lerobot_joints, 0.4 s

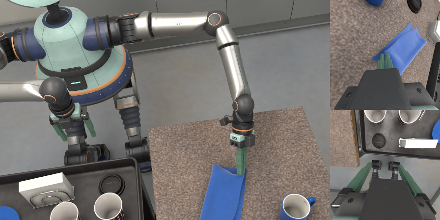R joints 112 5 -89 79 -68 96 -104, 410 34 978, 0 0 -100, 0 -100 0, 80. L joints -55 103 27 80 125 -29 20, 512 529 781, 59 -13 -79, 48 -74 48, 2. Torso joints 228. Camera 1091 345 1979, -59 -3 -81, 10 99 -11
{"right_j1.pos": 112.4, "right_j2.pos": 4.6, "right_j3.pos": -89.4, "right_j4.pos": 79.1, "right_j5.pos": -68.4, "right_j6.pos": 96.3, "right_j7.pos": -104.0, "right_grip.pos": 100, "left_j1.pos": -54.6, "left_j2.pos": 102.9, "left_j3.pos": 27.0, "left_j4.pos": 79.6, "left_j5.pos": 124.7, "left_j6.pos": -29.5, "left_j7.pos": 19.6, "left_grip.pos": 3, "t1.pos": 227.8}

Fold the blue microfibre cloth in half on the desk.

{"right_j1.pos": 112.4, "right_j2.pos": 4.5, "right_j3.pos": -89.4, "right_j4.pos": 79.2, "right_j5.pos": -68.5, "right_j6.pos": 96.3, "right_j7.pos": -103.9, "right_grip.pos": 100, "left_j1.pos": -54.2, "left_j2.pos": 101.5, "left_j3.pos": 27.0, "left_j4.pos": 79.6, "left_j5.pos": 125.3, "left_j6.pos": -29.2, "left_j7.pos": 20.8, "left_grip.pos": 2, "t1.pos": 227.7}
